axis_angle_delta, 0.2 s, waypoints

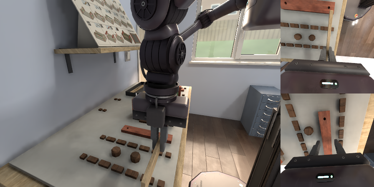R 471 -217 45, 0 0 -100, 9 -100 0, 48. L 329 460 101, 0 0 -100, -100 -9 0, 7. Camera 250 702 323, 43 -83 -34, -89 -45 -3

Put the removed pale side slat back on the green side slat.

right position: 0.0 0.0 0.0; rotation: 0.32 -0.16 0.94 0.2
left position: 0.3 -2.1 3.4; rotation: -0.09 0.99 0.13 0.3; gripper: 0.0
